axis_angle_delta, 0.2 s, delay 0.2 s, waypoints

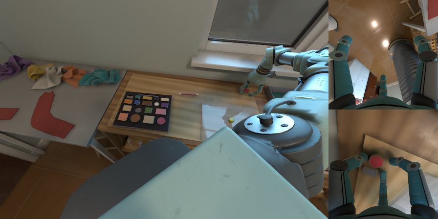R 256 -762 27, 0 0 -100, -61 79 0, 49, tips 0 -49 147, 21 12 147, -21 12 147. L 425 509 343, -1 0 -100, 70 -71 0, 142, tips 0 82 147, 71 -41 147, -71 -41 147. Base. Head -34 54. Camera 84 -41 599, 48 -32 -81, -56 -83 0

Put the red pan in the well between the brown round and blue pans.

right position: 0.0 -0.1 0.1; rotation: -0.88 -0.02 0.47 0.2; gripper: 3.3; thumb: 0.0 2.1 0.0; index: -0.2 -0.1 0.0; middle: 0.0 0.0 0.0
left position: 0.0 0.0 0.0; rotation: -1.00 -0.01 0.00 0.1
base: 0.0 0.0 0.0
head: -0.2 0.0
